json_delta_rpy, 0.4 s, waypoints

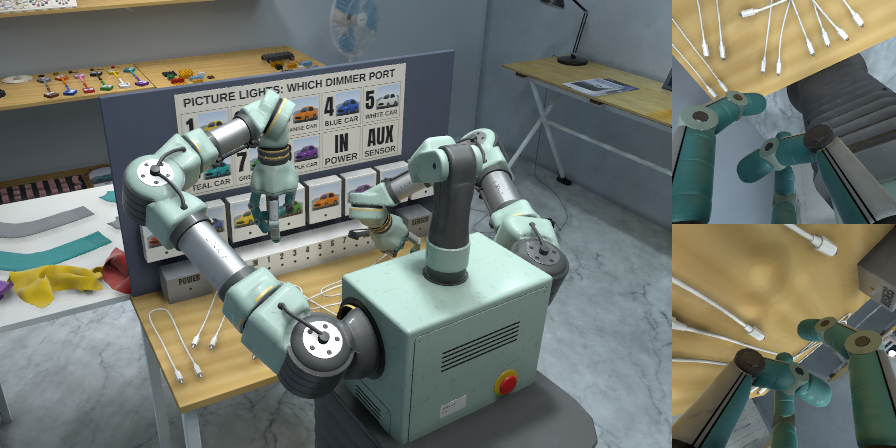R 553 -325 61, 17 -61 -78, 21 -75 63, 33, tips 0 29 102, 19 11 146, -20 12 147. L 445 79 287, 0 0 -100, 0 -100 0, 38, tips 0 -28 102, 23 -13 147, -23 -13 146. Base. Camera -626 583 924, 76 -45 -47, -51 -86 0

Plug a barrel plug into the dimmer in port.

{"right": {"position": {"x": -16.9, "y": -6.5, "z": -6.2}, "rotation": {"roll": -1.8, "pitch": -0.5, "yaw": -18.6}, "thumb": {"thumb_x": 0.0, "thumb_y": -0.1, "thumb_z": -0.6}, "index": {"index_x": 0.0, "index_y": 0.1, "index_z": 0.0}, "middle": {"middle_x": -0.4, "middle_y": -0.6, "middle_z": 0.2}}, "left": {"position": {"x": -0.1, "y": -0.1, "z": 0.0}, "rotation": {"roll": 0.0, "pitch": -0.1, "yaw": 0.0}, "thumb": {"thumb_x": 0.0, "thumb_y": -0.1, "thumb_z": -0.3}, "index": {"index_x": 0.6, "index_y": -0.2, "index_z": 0.2}, "middle": {"middle_x": -0.2, "middle_y": 0.0, "middle_z": -0.1}}}
